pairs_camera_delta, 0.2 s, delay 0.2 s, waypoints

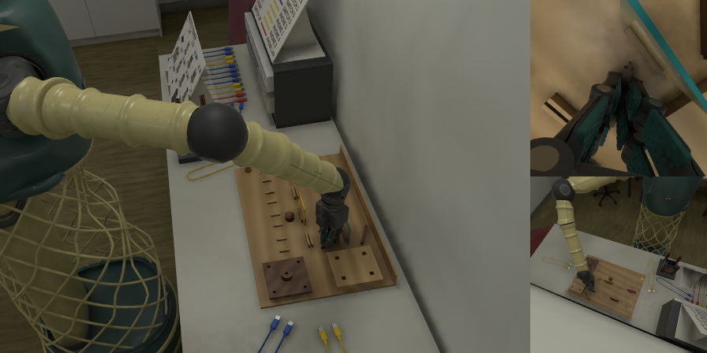R 191 182 1546, 4 72 70, 68 49 -55, 8. Base. Camera 2068, -5 -72 -70

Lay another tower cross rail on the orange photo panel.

position x=-3 y=-11 z=-11 rotation rx=-0.2 ry=+0.8 rz=-0.1 grip=-8 | base forward=+0 left=+0 turn_left=+0.0
